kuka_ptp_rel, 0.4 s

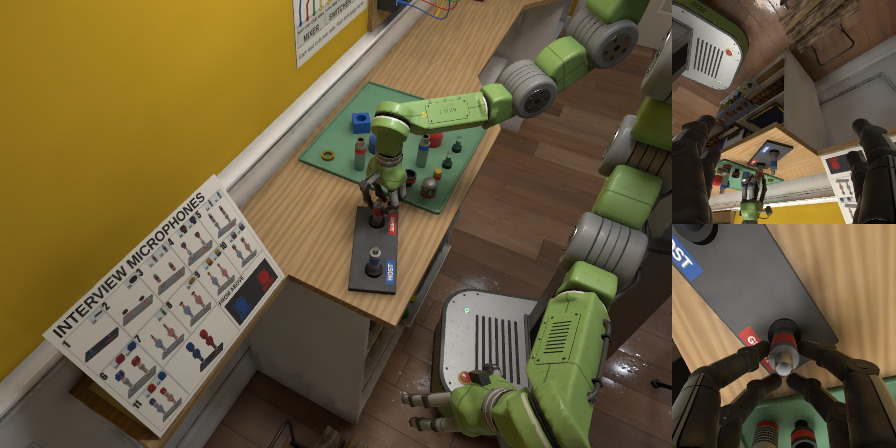R joints -27 0 41 51 143 112 -160, 477 4 71, 0 0 -100, 87 -49 0, 23, tips 19 -19 147, 18 20 147, -18 10 147, -18 -10 147. L joints 69 -7 58 50 134 162 -101, 304 503 181, 26 -43 -87, 85 52 0, 126, tips 18 74 147, 18 -74 147, -18 -74 147, -18 74 147. Torso joints 835. Base. Camera 435 830 946, 12 -64 -76, -98 -20 0

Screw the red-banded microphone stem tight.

R: PTP_REL {A1 -0.61, A2 -0.03, A3 -1.11, A4 1.66, A5 -0.45, A6 0.91, A7 14.21}
R: GRIP(6.3)
R: SET_thumb({thumb_x 0.0, thumb_y 8.9, thumb_z -3.7})
R: SET_index({index_x 0.0, index_y -12.3, index_z -4.8})
R: SET_middle({middle_x 0.0, middle_y -11.4, middle_z -5.7})
R: SET_ring({ring_x 0.0, ring_y 11.3, ring_z -5.8})
